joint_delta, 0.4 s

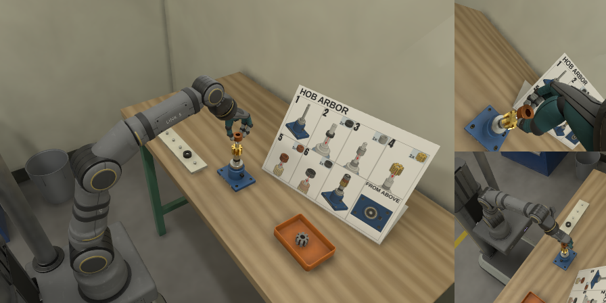R joints 12 9 15 71 -4 64 3, 536 18 176, 0 0 -100, 100 0 0, 23, tips 13 21 104, 20 56 105, 5 57 105. Torso joints 349. Base. Camera 60 -607 781, 44 62 -65, 82 -57 1

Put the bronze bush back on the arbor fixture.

R500498500514501488501486t501511497i499495499m500494498
